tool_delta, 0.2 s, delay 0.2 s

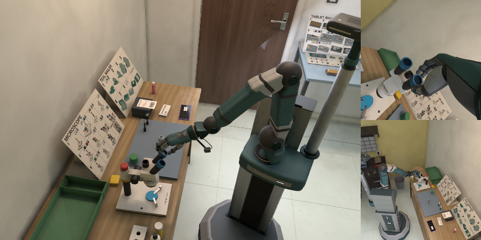R -30 1002 926, -50 87 5, -84 -46 -30, 33, tips 14 22 124, 24 70 125, 6 70 125. Base. Camera 1321, 2 66 75, 100 -4 0

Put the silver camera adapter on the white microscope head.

R501500481500500500517t501492500i500509500m500508500
